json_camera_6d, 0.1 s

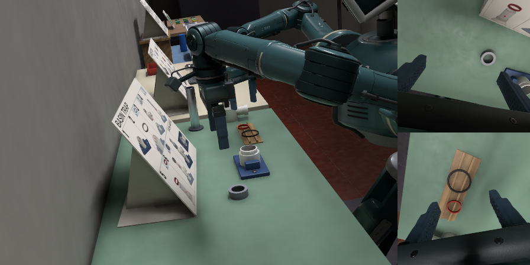R 144 -97 1515, 15 93 34, -77 32 -55, 76. L 44 3 1036, 15 93 34, -13 -32 94, 110. Base. Camera 569, -15 -93 -34
{"right": {"position": [0.144, -0.097, 1.515], "rotation": [0.620, 0.178, -0.764, -0.771, 0.319, -0.552], "gripper": 0.076}, "left": {"position": [0.044, 0.003, 1.036], "rotation": [-0.980, 0.183, -0.072, -0.129, -0.321, 0.938], "gripper": 0.110}, "base": [0.000, 0.000, 0.000]}

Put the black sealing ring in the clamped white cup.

{"right": {"position": [0.158, -0.056, 1.534], "rotation": [0.431, 0.246, -0.868, -0.891, 0.270, -0.366], "gripper": 0.076}, "left": {"position": [0.043, 0.007, 1.037], "rotation": [-0.981, 0.180, -0.073, -0.129, -0.322, 0.938], "gripper": 0.110}, "base": [0.000, 0.000, 0.000]}
